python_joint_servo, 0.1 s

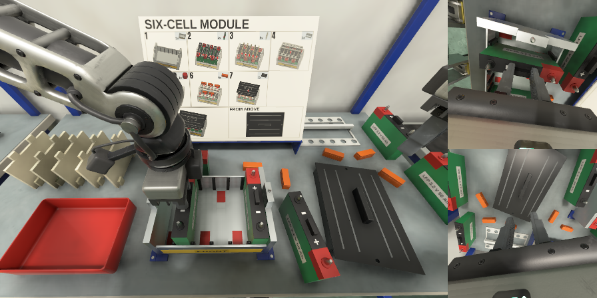R joints 123 79 -102 125 -73 103 19, 321 -320 216, 0 0 -100, -47 88 0, 30. L joints 120 27 -116 133 -76 65 8, 279 78 117, 0 0 -100, 100 2 0, 28. Torso joints 411. Base. Head 0 49. Camera 118 0 431, 66 0 -75, 0 -100 0
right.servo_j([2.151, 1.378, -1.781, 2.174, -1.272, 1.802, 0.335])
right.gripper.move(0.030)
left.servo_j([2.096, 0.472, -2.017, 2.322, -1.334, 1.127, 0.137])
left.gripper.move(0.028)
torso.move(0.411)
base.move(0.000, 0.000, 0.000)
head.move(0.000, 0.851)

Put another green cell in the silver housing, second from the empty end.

right.servo_j([2.150, 1.380, -1.781, 2.175, -1.273, 1.802, 0.335])
left.servo_j([2.086, 0.467, -2.026, 2.323, -1.352, 1.121, 0.145])
left.gripper.move(0.000)
